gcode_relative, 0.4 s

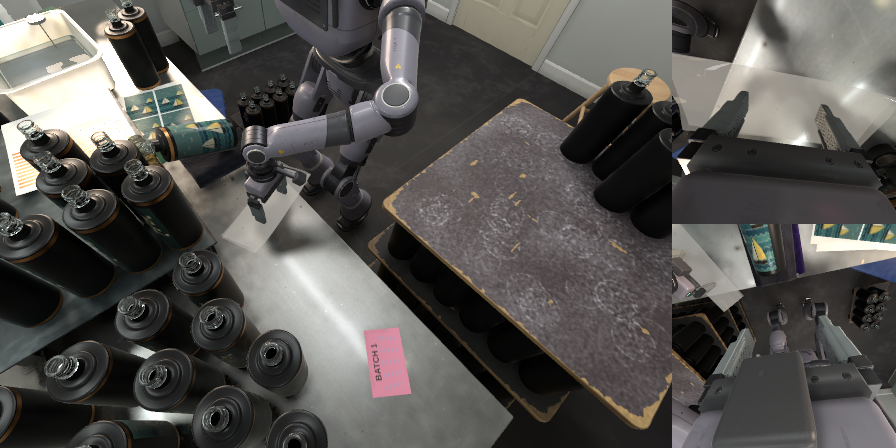R 400 46 299, 0 0 -100, 0 -100 0, 94. L 495 307 13, 0 -1 -100, 91 41 0, 94. Camera 692 775 705, -35 -39 -85, -76 65 2

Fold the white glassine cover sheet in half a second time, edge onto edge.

T2 G91 G1 X-2.4 Y-0.8 Z0.0 A0.4 B0.0 C-15.3 S94.0
